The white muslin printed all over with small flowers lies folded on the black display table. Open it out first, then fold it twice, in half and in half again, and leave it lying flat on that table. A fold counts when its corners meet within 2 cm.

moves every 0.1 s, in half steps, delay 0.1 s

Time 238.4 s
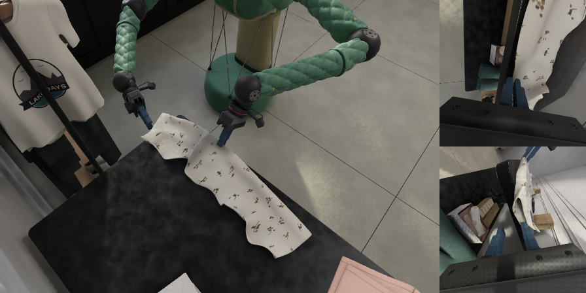C556 R441713417554522419513403481034e400700588 L506707391462582458445443439004e637664479

L500502503489500509500
L500500503479500518500
L503498503473500524500e534504518
L503496503471500528500
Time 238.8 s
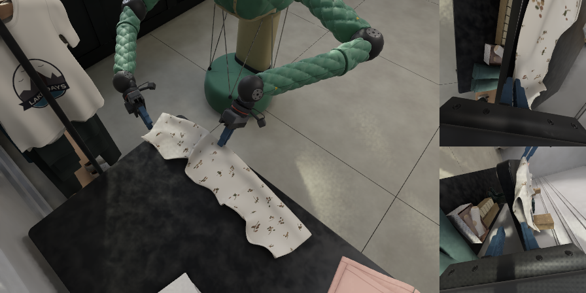C556 R441713416554523419513403481034e400701588 L506707391454572448451431447004e642665482

L500494503471500528500
L498494504473500526500
L498494504480500517500
hold
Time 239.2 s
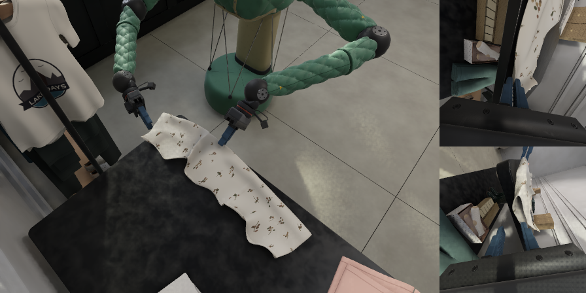C556 R441714416554523419513403481034e400701588 L506707392444554437464416460004e649666486

hold
hold
R513500502
R524502500500500500497
R530500495
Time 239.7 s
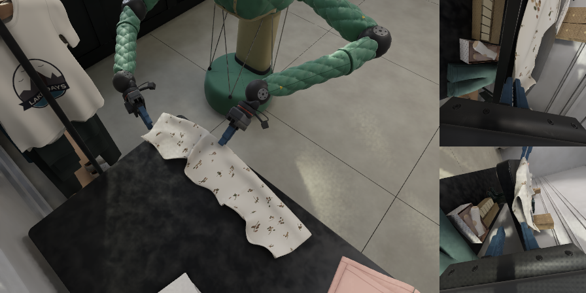C556 R442714416554523419512403481034e401701587 L506706392444553437464415460004e649666486

R529494491 L500496503
R528488486498500501496e532496470
R525484486498500501486e532492470
R513482491
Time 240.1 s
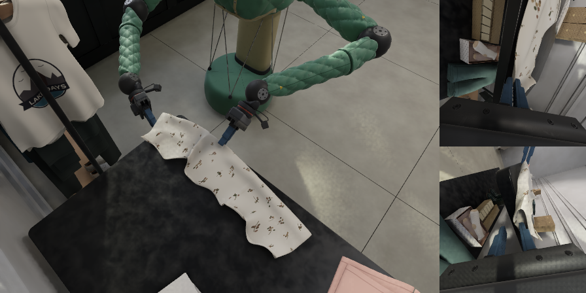C556 R448713414554522419513403482018e404699584 L506706392444553437464415460004e649666486

R506482498500500500491
R501482502
R501484502500500500495
R501486502 L500496503
